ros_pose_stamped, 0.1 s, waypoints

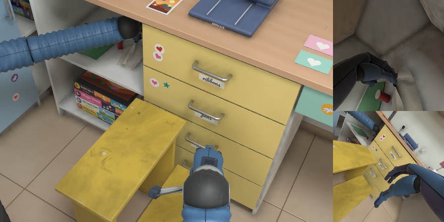R 677 87 637, 9 19 -98, 42 88 21, 65, tips 15 1 143, 24 81 142, 6 81 142, -9 31 71. L 682 890 455, 9 32 -94, -26 -91 -33, 0, tips 15 -33 144, 24 -42 142, 7 -41 142, -9 -36 57. Camera 457 -385 1448, 18 65 -74, 97 -24 3
right_pose: {position: {x: 0.6773, y: 0.0869, z: 0.6372}, orientation: {x: 0.218, y: 0.970, z: 0.103, w: 0.021}}
right_gripper: {position: 0.0651}
right_thumb: {thumb_x: 0.0149, thumb_y: 0.0011, thumb_z: 0.1431}
right_index: {index_x: 0.0238, index_y: 0.0811, index_z: 0.1424}
right_middle: {middle_x: 0.0060, middle_y: 0.0813, middle_z: 0.1418}
right_ring: {ring_x: -0.0087, ring_y: 0.0310, ring_z: 0.0707}
left_pose: {position: {x: 0.6817, y: 0.8898, z: 0.4555}, orientation: {x: -0.976, y: 0.137, z: -0.023, w: 0.166}}
left_gripper: {position: 0.0000}
left_thumb: {thumb_x: 0.0147, thumb_y: -0.0331, thumb_z: 0.1441}
left_index: {index_x: 0.0240, index_y: -0.0419, index_z: 0.1424}
left_middle: {middle_x: 0.0068, middle_y: -0.0409, middle_z: 0.1420}
left_ring: {ring_x: -0.0087, ring_y: -0.0361, ring_z: 0.0575}

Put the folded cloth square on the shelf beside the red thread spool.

right_pose: {position: {x: 0.6773, y: 0.0873, z: 0.6370}, orientation: {x: 0.220, y: 0.970, z: 0.105, w: 0.022}}
right_gripper: {position: 0.0643}
right_thumb: {thumb_x: 0.0150, thumb_y: 0.0010, thumb_z: 0.1431}
right_index: {index_x: 0.0238, index_y: 0.0813, index_z: 0.1424}
right_middle: {middle_x: 0.0069, middle_y: 0.0820, middle_z: 0.1422}
right_ring: {ring_x: -0.0087, ring_y: 0.0310, ring_z: 0.0708}
left_pose: {position: {x: 0.6830, y: 0.8885, z: 0.4419}, orientation: {x: -0.969, y: 0.149, z: -0.027, w: 0.195}}
left_gripper: {position: 0.0005}
left_thumb: {thumb_x: 0.0156, thumb_y: -0.0466, thumb_z: 0.1430}
left_index: {index_x: 0.0217, index_y: -0.0364, index_z: 0.1396}
left_middle: {middle_x: 0.0055, middle_y: -0.0355, middle_z: 0.1390}
left_ring: {ring_x: -0.0087, ring_y: -0.0355, ring_z: 0.0576}
